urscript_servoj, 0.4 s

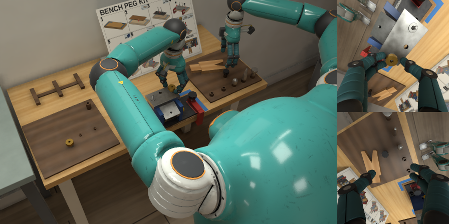R joints 77 68 -56 92 87 -92 -118, 515 -307 142, 0 0 -100, -93 38 0, 76, tips 0 -47 146, 12 46 147, -12 46 147. L joints 103 25 -80 75 -88 84 101, 496 -43 129, 0 0 -100, 86 50 0, 31, tips 0 24 146, 12 -24 146, -12 -23 147. Torso joints 461. Base. Camera -182 425 934, 54 -37 -75, -53 -85 3
servoj([1.3369, 1.1923, -0.9861, 1.6024, 1.5145, -1.6073, -2.0621]) # right
rq_move(101) # right
set_thumb([0.000, -0.047, 0.146]) # right
set_index([0.012, 0.046, 0.147]) # right
set_middle([-0.012, 0.046, 0.147]) # right
servoj([1.7900, 0.4362, -1.3927, 1.3108, -1.5346, 1.4632, 1.7681]) # left
rq_move(193) # left
set_thumb([0.000, 0.024, 0.146]) # left
set_index([0.012, -0.024, 0.146]) # left
set_middle([-0.012, -0.023, 0.147]) # left
set_torso([0.461])
set_base([0.000, 0.000, 0.0000])

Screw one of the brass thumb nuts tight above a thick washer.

servoj([1.3390, 1.1944, -0.9845, 1.6050, 1.5153, -1.6087, -2.0608]) # right
rq_move(100) # right
servoj([1.8106, 0.4467, -1.4236, 1.3241, -1.5078, 1.4384, 2.6643]) # left
rq_move(212) # left
set_thumb([0.000, 0.018, 0.146]) # left
set_index([0.012, -0.020, 0.146]) # left
set_middle([-0.012, -0.018, 0.147]) # left
